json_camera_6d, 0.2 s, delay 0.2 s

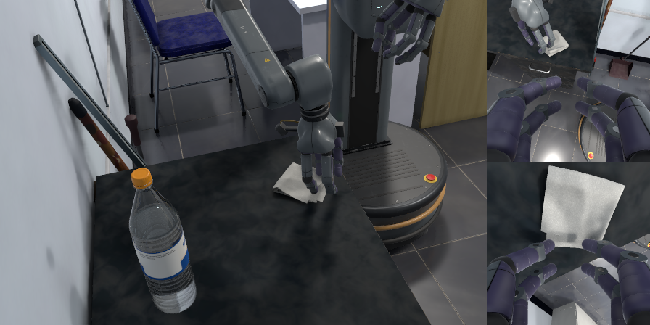R 189 37 1176, 22 78 59, 31 -63 71, 42, tips 22 -31 176, 22 30 176, -22 30 176, -22 -31 176. L 346 -264 1217, -45 82 35, -40 -54 75, 23, tips 22 21 176, 22 -21 176, -22 -21 176, -22 21 176. Camera 817, -10 -78 -62
{"right": {"position": [0.189, 0.037, 1.176], "rotation": [-0.925, -0.026, 0.379, 0.309, -0.631, 0.712], "gripper": 0.042, "thumb": [0.022, -0.031, 0.176], "index": [0.022, 0.030, 0.176], "middle": [-0.022, 0.030, 0.176], "ring": [-0.022, -0.031, 0.176]}, "left": {"position": [0.346, -0.264, 1.217], "rotation": [-0.801, -0.197, -0.566, -0.396, -0.535, 0.746], "gripper": 0.023, "thumb": [0.022, 0.021, 0.176], "index": [0.022, -0.021, 0.176], "middle": [-0.022, -0.021, 0.176], "ring": [-0.022, 0.021, 0.176]}}

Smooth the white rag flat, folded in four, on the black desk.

{"right": {"position": [0.192, 0.054, 1.189], "rotation": [-0.923, -0.036, 0.382, 0.315, -0.640, 0.701], "gripper": 0.043, "thumb": [0.022, -0.032, 0.176], "index": [0.022, 0.031, 0.176], "middle": [-0.022, 0.031, 0.176], "ring": [-0.022, -0.032, 0.176]}, "left": {"position": [0.346, -0.264, 1.217], "rotation": [-0.800, -0.197, -0.566, -0.396, -0.536, 0.746], "gripper": 0.023, "thumb": [0.022, 0.021, 0.176], "index": [0.022, -0.021, 0.176], "middle": [-0.022, -0.021, 0.176], "ring": [-0.022, 0.021, 0.176]}}
